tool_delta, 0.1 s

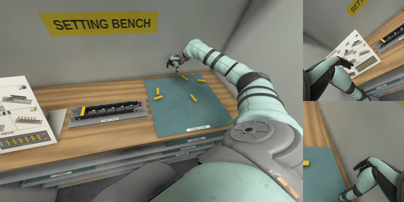R 148 437 607, -1 100 0, -61 0 79, 47, tips 12 -2 105, 12 80 105, 6 36 62. L -436 277 7, 0 100 -1, 49 -1 -87, 81, tips 13 10 103, 18 -89 104, 3 -90 105. Base. Head -29 47. Camera 541, 3 78 62, 100 -4 0

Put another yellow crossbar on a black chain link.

R440473500501499498499t500499500i500499500m500500499 L500500500
